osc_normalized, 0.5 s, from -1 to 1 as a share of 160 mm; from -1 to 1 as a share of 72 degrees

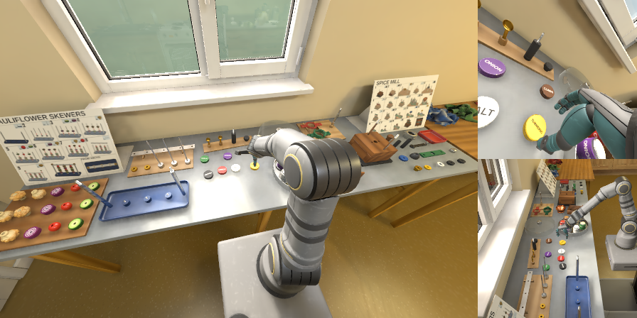R 488 -42 60, 0 0 -100, 88 -48 0, 55, tips 13 5 105, 17 73 106, 3 73 105. Base. Camera 16 143 636, 64 -13 -75, -20 -98 0

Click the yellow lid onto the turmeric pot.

[-0.001, 0.004, -0.042, -0.002, 0.003, -0.001, -0.37, 0.000, 0.000, 0.000, 0.000, 0.000, 0.000, 0.000, 0.000, 0.000, 0.000, 0.000, 0.000]
